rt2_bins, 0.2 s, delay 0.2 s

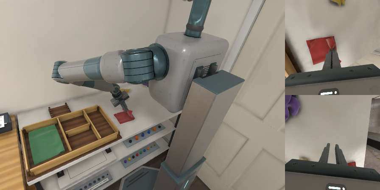R 579 -325 121, -22 13 -97, -91 33 26, 22. L 455 -2 58, -4 -44 -89, -7 -89 45, 3. Base. Camera -319 550 855, 62 -56 -56, -60 -79 12

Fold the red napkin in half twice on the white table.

0 128 128 128 128 128 128 211 128 134 121 120 130 130 255 128 128 128
